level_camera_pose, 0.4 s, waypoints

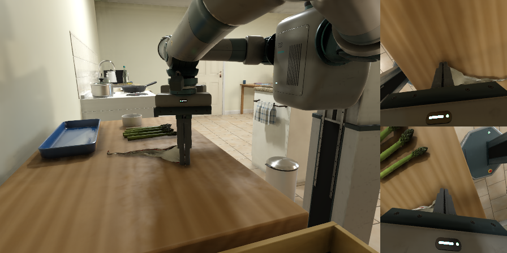R -20 207 670, 0 100 0, 95 0 -31, 2. L -17 219 534, 0 100 0, -100 0 -3, 2. Base. Camera 235, 0 24 97, 100 2 0
R495552417500600500595500469002 L496555383500600500400500497002 B500500500

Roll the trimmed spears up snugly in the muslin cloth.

R495552418500600500595500469003 L495554380500600500400500498003
